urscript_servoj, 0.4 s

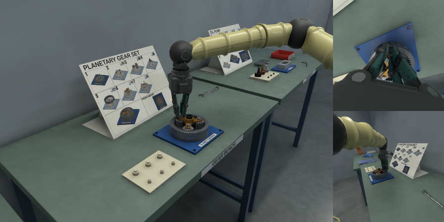R joints 109 37 73 95 105 83 98, 790 -133 79, 0 1 -100, -68 -73 0, 12. Torso joints 538. Base. Camera 292 634 530, 53 -72 -44, -81 -59 0
servoj([1.9023, 0.6427, 1.2677, 1.6570, 1.8329, 1.4471, 1.7104])
rq_move(228)
set_torso([0.538])
set_base([0.000, 0.000, 0.0000])

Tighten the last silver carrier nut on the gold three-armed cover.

servoj([1.9529, 0.6528, 1.2065, 1.6971, 1.8562, 1.4208, 2.4887])
rq_move(255)
